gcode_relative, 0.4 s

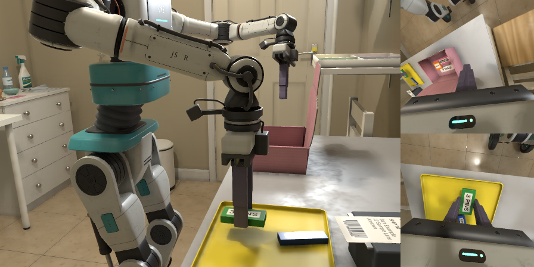R 439 -447 44, 1 0 -100, 7 100 0, 38. L 503 219 160, -1 -34 -94, 28 90 -33, 0. Base. Camera 508 -1043 361, -23 94 -26, 97 23 -4

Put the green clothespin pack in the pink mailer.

T1 G91 G1 X13.7 Y88.3 Z39.2 A-0.4 B0.2 C0.7 S29.7
T2 G91 G1 X0.0 Y0.0 Z0.0 A0.0 B0.0 C0.0 S0.2
